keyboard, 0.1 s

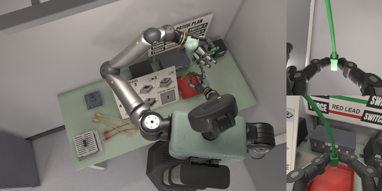R 271 1423 627, -46 39 80, 81 -18 55, 8, tips 0 -14 144, 23 78 145, 0 12 146, -23 79 145. L 294 1005 582, 92 35 -16, 16 3 99, 9, tips 0 14 144, 23 -78 145, 0 -13 146, -23 -77 146. Base. Camera 1620, -3 94 33, 100 3 0

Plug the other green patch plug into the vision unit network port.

R> d3 r6 w6 k1 q3 l3 x8 L> d6 f6 w2 q2 j3 x9 thumb 0 -2 -1 middle 0 3 -2
